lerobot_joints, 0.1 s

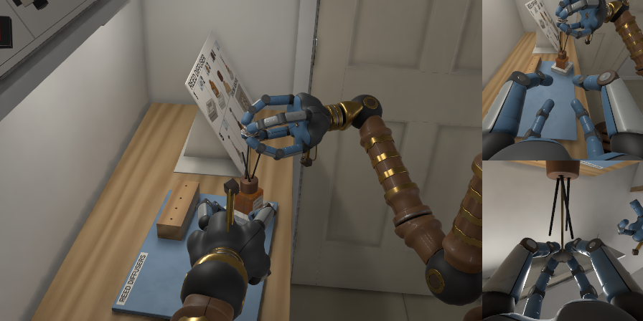R joints 89 -9 -41 126 84 -92 -106, 564 -318 246, 76 64 0, -46 55 70, 23, tips 0 -21 178, 20 0 177, 0 22 177, -23 0 178. L joints 59 74 -118 132 -129 16 -36, 503 -58 186, 21 -89 -41, -62 -44 65, 60, tips 0 40 179, 40 0 179, 0 -40 179, -40 0 179. Torso joints 400. Camera 269 619 787, 27 -80 -53, -94 -33 2
{"right_j1.pos": 88.8, "right_j2.pos": -8.5, "right_j3.pos": -40.6, "right_j4.pos": 126.2, "right_j5.pos": 84.4, "right_j6.pos": -91.6, "right_j7.pos": -106.1, "right_grip.pos": 12, "right_thumb_x.pos": 0.0, "right_thumb_y.pos": -20.5, "right_thumb_z.pos": 177.7, "right_index_x.pos": 20.3, "right_index_y.pos": -0.3, "right_index_z.pos": 177.4, "right_middle_x.pos": 0.3, "right_middle_y.pos": 22.0, "right_middle_z.pos": 177.4, "right_ring_x.pos": -23.0, "right_ring_y.pos": 0.1, "right_ring_z.pos": 177.6, "left_j1.pos": 58.6, "left_j2.pos": 73.8, "left_j3.pos": -117.7, "left_j4.pos": 131.7, "left_j5.pos": -129.4, "left_j6.pos": 15.8, "left_j7.pos": -35.7, "left_grip.pos": 31, "left_thumb_x.pos": 0.0, "left_thumb_y.pos": 39.7, "left_thumb_z.pos": 178.7, "left_index_x.pos": 39.6, "left_index_y.pos": 0.1, "left_index_z.pos": 178.6, "left_middle_x.pos": -0.3, "left_middle_y.pos": -40.3, "left_middle_z.pos": 179.1, "left_ring_x.pos": -39.7, "left_ring_y.pos": 0.0, "left_ring_z.pos": 179.1, "t1.pos": 400.3}

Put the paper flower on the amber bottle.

{"right_j1.pos": 88.7, "right_j2.pos": -8.4, "right_j3.pos": -40.7, "right_j4.pos": 126.3, "right_j5.pos": 84.3, "right_j6.pos": -91.3, "right_j7.pos": -105.9, "right_grip.pos": 12, "right_thumb_x.pos": 0.0, "right_thumb_y.pos": -21.5, "right_thumb_z.pos": 177.7, "right_index_x.pos": 20.3, "right_index_y.pos": -0.3, "right_index_z.pos": 177.4, "right_middle_x.pos": 0.3, "right_middle_y.pos": 22.1, "right_middle_z.pos": 177.4, "right_ring_x.pos": -23.0, "right_ring_y.pos": 0.0, "right_ring_z.pos": 177.6, "left_j1.pos": 58.6, "left_j2.pos": 73.8, "left_j3.pos": -117.7, "left_j4.pos": 131.7, "left_j5.pos": -129.4, "left_j6.pos": 15.8, "left_j7.pos": -35.7, "left_grip.pos": 31, "left_thumb_x.pos": 0.0, "left_thumb_y.pos": 39.7, "left_thumb_z.pos": 178.7, "left_index_x.pos": 39.4, "left_index_y.pos": 0.0, "left_index_z.pos": 178.6, "left_middle_x.pos": -0.5, "left_middle_y.pos": -40.0, "left_middle_z.pos": 179.1, "left_ring_x.pos": -39.6, "left_ring_y.pos": 0.0, "left_ring_z.pos": 179.2, "t1.pos": 400.3}
